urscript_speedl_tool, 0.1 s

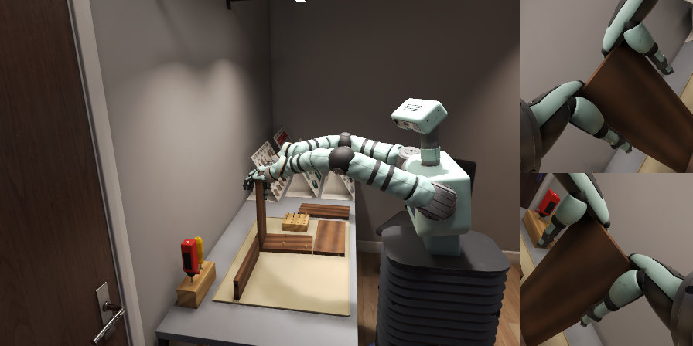R -25 553 1547, -31 95 -8, -92 -32 -22, 81, tips 13 -11 103, 18 90 104, 3 89 105. L -38 553 1462, -26 95 18, 79 32 -53, 81, tips 12 10 103, 17 -80 106, 4 -90 105. Base. Camera 821, -1 31 95, 100 4 0

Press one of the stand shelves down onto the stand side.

speedl(in_tool([0.002, -0.003, -0.002, 0.00, 0.00, 0.00]), a=5) # right
rq_move(0) # right
set_thumb([0.000, 0.000, 0.000]) # right
set_index([0.000, 0.000, 0.000]) # right
set_middle([0.000, 0.000, 0.000]) # right
speedl(in_tool([0.000, 0.000, 0.000, 0.00, 0.00, 0.00]), a=5) # left
rq_move(0) # left
set_thumb([0.000, 0.000, 0.000]) # left
set_index([0.000, 0.000, 0.000]) # left
set_middle([0.000, 0.000, 0.000]) # left
set_base([0.000, 0.000, 0.00])
